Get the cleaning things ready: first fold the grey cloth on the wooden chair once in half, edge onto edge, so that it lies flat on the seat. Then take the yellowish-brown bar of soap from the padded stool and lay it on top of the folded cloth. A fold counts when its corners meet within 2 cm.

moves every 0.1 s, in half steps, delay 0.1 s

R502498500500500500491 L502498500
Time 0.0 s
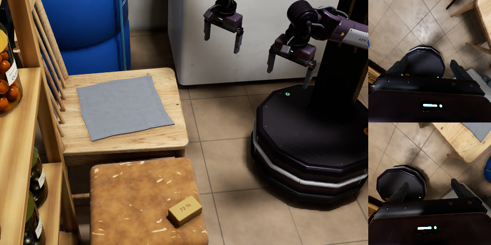C544 R539731587500600500419500558110e528635655 L585720531500600500419500558110e668698547

R484498504497504503500
R456498511494512507473
R423498519491520512500
R392498526487528517461
R375498530484532521500
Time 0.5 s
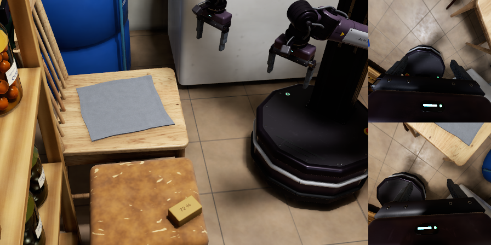C544 R522731591491599494428498570075e530625659 L585720531500600500419500558110e668698547

R372496531484534521472
R372494531484534521500
R372496533484534523478
R372496533484532523500
R372494533484532521500
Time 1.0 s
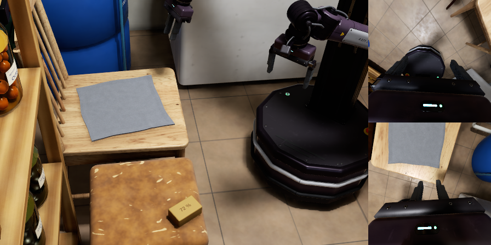C544 R490731599471595487452497588028e532617662 L585720531500600500419500558110e668698547

R407496526488524515500
R462498511494512507500
hold
R505496497500500502500
hold
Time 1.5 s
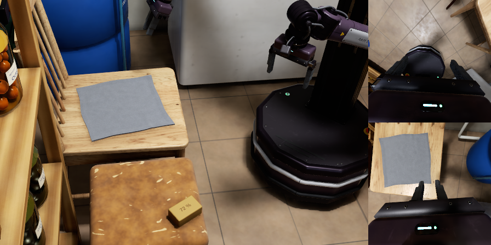C544 R474730603461591485465500594028e532617662 L585720531500600500419500558110e668698547

hold
L502502500
Re501508502 L502506500e498506500
Re503510503 L502512500e498514500
R502496500e503512503 L502518500e496522499
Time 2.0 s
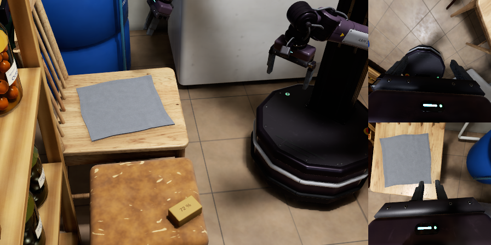C544 R474730603460591485465500594028e532618662 L585721531500600500419500558110e668698547

Re505512503 L502524500e496526499
Re507516506 L502530500e498532500
Re507518506 L502534500e498534500
Re509518506 L502536500e498538500
Re509520506 L502538500e498540500
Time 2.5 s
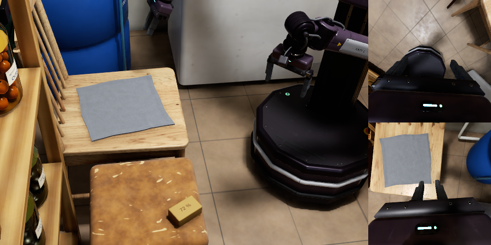C544 R474730603460590485465500594028e534621664 L585729531500600500419500558110e668706547

Re509522506 L502538500e498540500
Re509522506 L502538500e498538500
Re509524504 L502536500e498538500
Re509524504 L502534500e496536499
R502498500e507520504 L502528500e496532499
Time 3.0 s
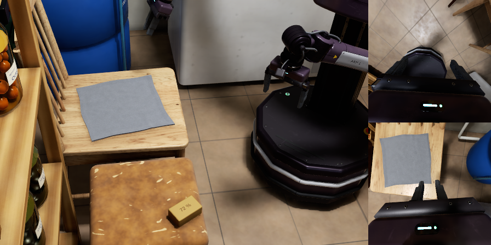C544 R474730603460591485465500594028e537626665 L585740531500600500419500558110e668717547

Re504518501 L502522500e498526500
Re502514500 L502518500e498518500
R502500500 L502512500e498512500
L502506500
hold
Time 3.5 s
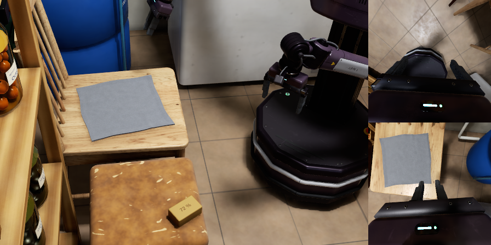C544 R474730603460591485465500594028e539630666 L585746531500600500419500558110e668724547

hold
hold
R502500500 L502502499
R502508500e498514500 L502510499e498510500
R502520500e498528500 L502522500e498524501
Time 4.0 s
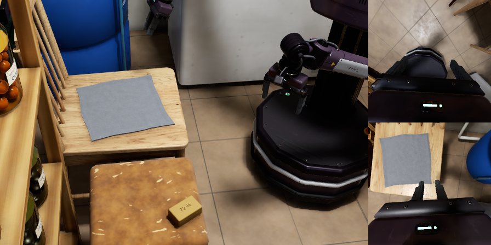C544 R474730603460591485465500594028e539630666 L585746531500600500419500558110e668724547

R502534500e498540500 L502534500e498536501
R502544500e497546497 L500542500e498540500
R502550500e495548497 L502550500e500542500
R502546500e497548497 L502548500e502542500
R502540500e498546500 L502542500e500540500
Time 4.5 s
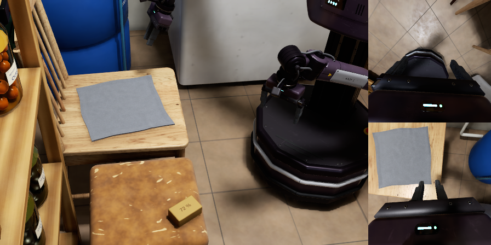C544 R474744603460591485465500594028e539642666 L585759531500600500419500558110e668736547

R502538500e498542500 L502538500e498538500
R502534500e499540498 L502536500e498538500
R502534500e498540500 L502536500e496540499
R504538501e498544500 L500538500e498540500
R502538500e498544500 L500538500e498540500
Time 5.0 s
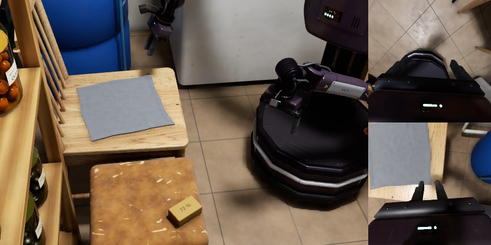C544 R474754603460591485465500594028e539653666 L585770531500600500419500558110e668747547

R502538500e498542500 L502538500e498540500
R502538500e499542498 L502538500e498540500
R502538500e498544500 L502540500e498540500
R502532500e500542500 L502536500e496540499
R502522500e502536500 L502524500e494536499
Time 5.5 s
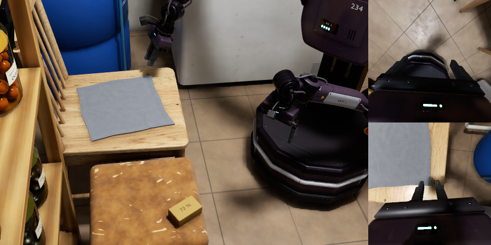C544 R474765603460591485465500594028e539662666 L585780531500600500419500558110e668756547

R502508500 L500508500e494520499
hold
hold
L502502500
hold
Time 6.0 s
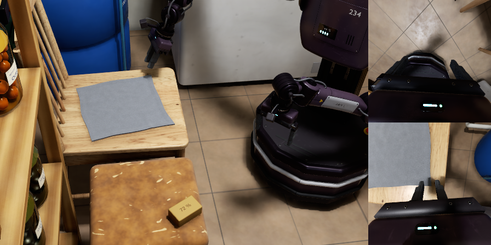C544 R474766603460591485465500594028e540666667 L585782531500600500419500558110e668760547

R500500500
R500512500
R500526500
R500540500
R500548500
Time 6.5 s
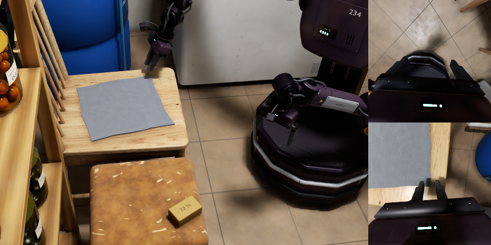C544 R473771603460591485465500594028e538668666 L585782531500600500419500558110e668760547

R500544498
R502532500
R502516500
hold
hold
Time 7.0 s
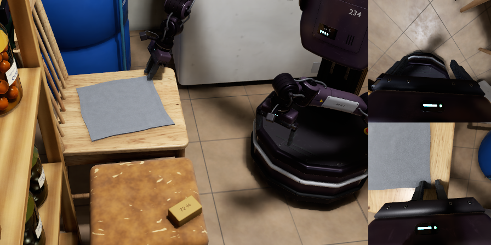C544 R473779603460590485465500594028e535673664 L585782531500600500419500558110e668760547

R502506500
R502508500
R501510502
hold
hold
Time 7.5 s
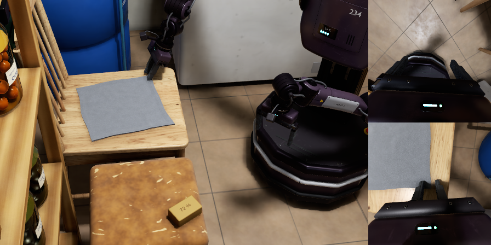C544 R473779603460590484465501594028e535673664 L585782531500600500419500558110e668760547

R504506501502500499493
R504504499502500499485
R505504497
R506504493500500500472
R506504491
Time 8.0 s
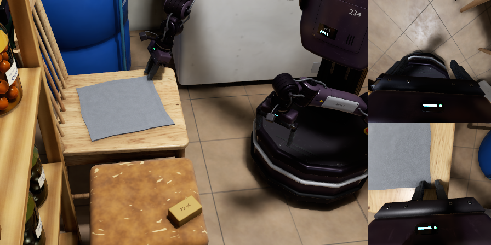C544 R473779602460591485465500594028e535673664 L585782531500600500419500558110e668760547

R506504493502500500500
R505506495
R505506497
R505506497
R505504495
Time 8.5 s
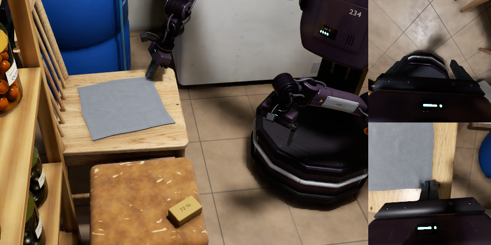C544 R474779601460590485465500594002e535674664 L585782531500600500419500558110e668760547

R502490486
R494474474
R486452457
R485438445
R488438435
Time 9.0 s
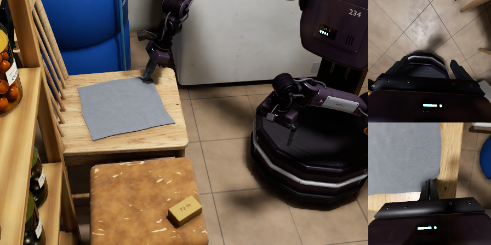C544 R472772593460591485465500594002e534677663 L585782531500600500419500558110e668760547

R494446426
R504454420
R510462420
R519470418
R531478419e475546428
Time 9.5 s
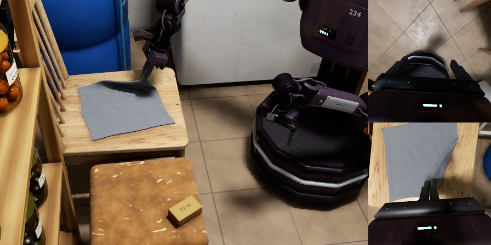C544 R472760572460591485465500594002e527695653 L585782531500600500419500558110e668760547

R543484420e477514430
R551490422e478488434
R554496425e480474435
R550496432e483474444
R531496460e491480461
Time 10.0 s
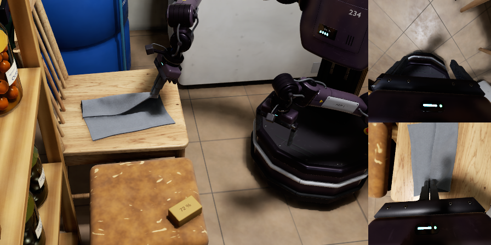C544 R485757549460590485465499594002e519696631 L585782531500600500419500558110e668761547

R511498488
R502498500
hold
hold
hold
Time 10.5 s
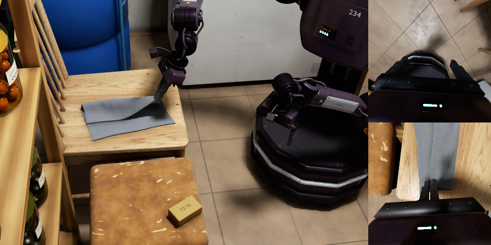C544 R486757547460591485465500594002e519695630 L585782531500600500419500558110e668761547

R502496499
R504496499
R504496499
hold
hold
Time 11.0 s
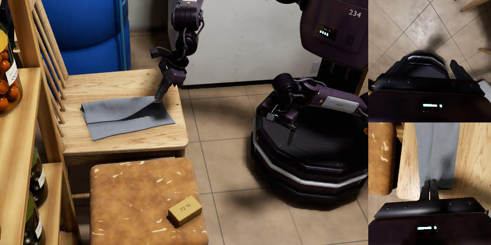C544 R487757547460591485465500594002e519695630 L585782531500600500419500558110e668761547

hold
R513498497e499494496
R526500496e499490498
R541500494e498486493
R547500493e497480489
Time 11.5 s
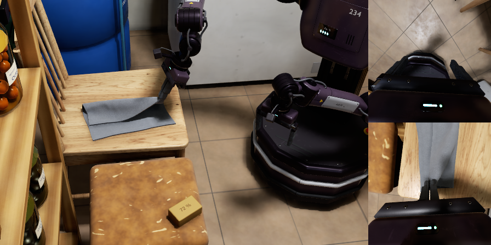C544 R490757546460590485465500594002e519694629 L585782531500600500419500558110e668760547

R532500496e498488491
Re499496496
hold
hold
hold
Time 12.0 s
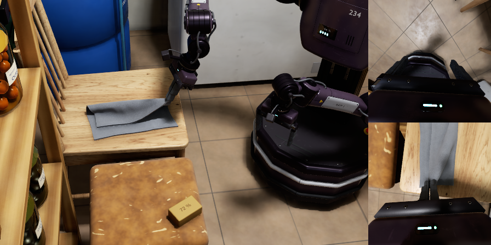C544 R496757546460591485465500594002e519691628 L585782531500600500419500558110e668761547

hold
R501498502
hold
hold
hold
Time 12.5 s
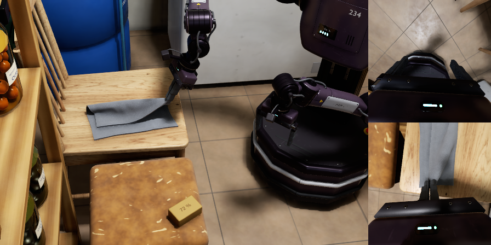C544 R495757546460591485465500594002e519691628 L585782531500600500419500558110e668761547

R502490500
R501480502e498480501
R503464503e500460500 Le499498498
R505456503e502454499
R505470503e501468496
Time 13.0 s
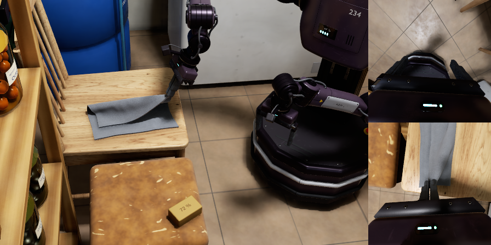C544 R496752546460590485465500594002e519686629 L585782531500600500419500558110e668760547

Re500488498
R502498500
hold
hold
hold
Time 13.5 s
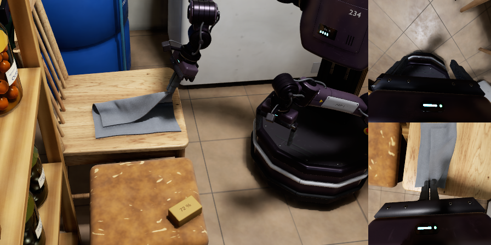C544 R496750547460591485465500594002e519682629 L585782531500600500419500558110e668761547

hold
hold
R505508489
R509520473e497492470
R512538460e497492456
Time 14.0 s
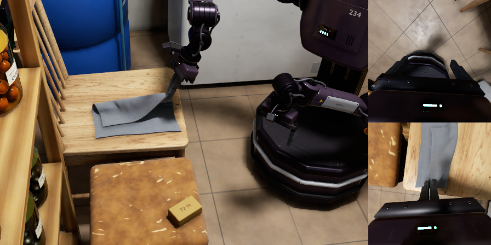C544 R496751545460591485465500594002e519682628 L585782531500600500419500558110e668761547

R516548453e497506448
R519558459
R519560468
R520558478
R518552488
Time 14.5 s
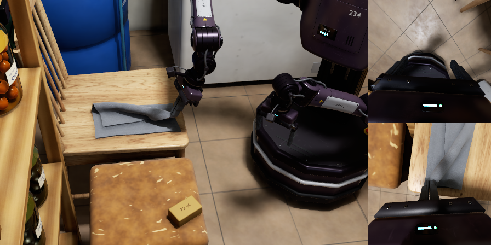C544 R501767534460591486465499594002e518684615 L585782531500600500419500558110e668761547

R514546495
R511536499
R506520500
R502504500
hold
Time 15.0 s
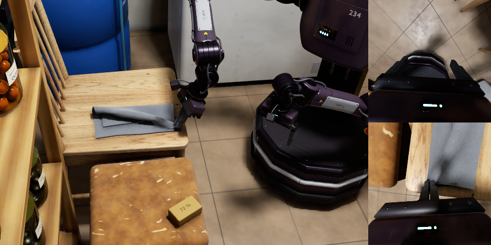C544 R503776533460591485465500594002e518689612 L585782531500600500419500558110e668761547

hold
hold
R506494501
R510492502
R512496501
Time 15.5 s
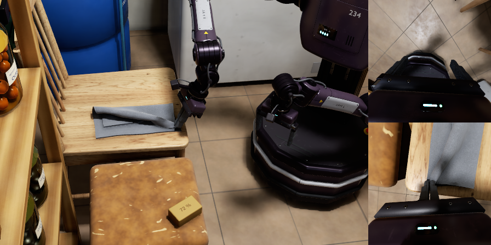C544 R504776533460591485465500594002e518689612 L585782531500600500419500558110e668761547

R510502501500500500536
R506504501
hold
hold
hold
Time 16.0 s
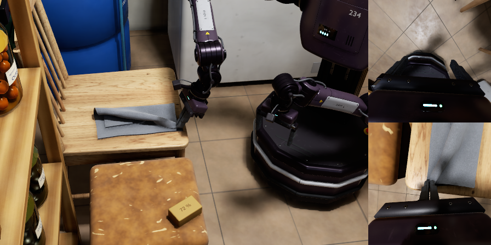C544 R505777533460591485465500594003e518689612 L585782531500600500419500558110e668761547

hold
hold
hold
R502494500
R498478500
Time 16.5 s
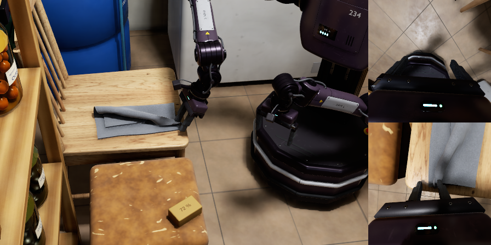C544 R505776533460591485465500594038e518689612 L585782531500600500419500558110e668761547

R490458499
R471440499499502504500
R448430495498504508496
R412450490497508514500
R384476487495510519494
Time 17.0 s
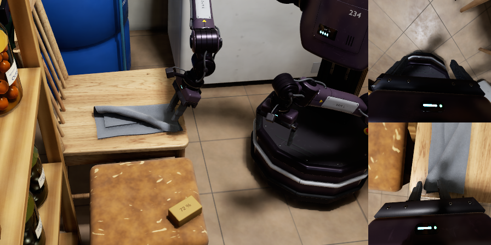C544 R496763532456589485467500594038e518685614 L585782531500600500419500558110e668761547

R373490488495510521500
R371494490494512523500e501504480
R373504494494512523500e500508475
R379514498495510521496e503516474
R383524505493508521500e503518474
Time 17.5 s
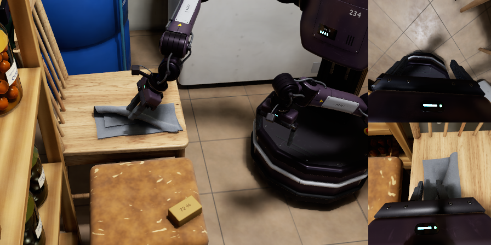C544 R461763530439578487478499597028e518686610 L585782531500600500419500558110e668761547

R393528508493508519500 Le498504501
R435516504497504514500e504520478
R481500501
R499500504500500502500
hold
